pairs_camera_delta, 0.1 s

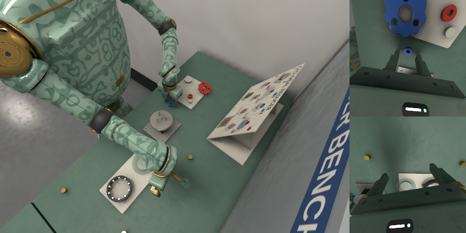R -35 222 681, 1 54 84, -41 77 -49, 110. L -22 -75 964, 0 53 84, 83 48 -30, 43. Base. Camera 806, -1 -54 -84

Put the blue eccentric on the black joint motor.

R: position x=+0 y=+0 z=+0 | L: position x=+0 y=+5 z=+7 rotation rx=+0.1 ry=+2.4 rz=+3.9
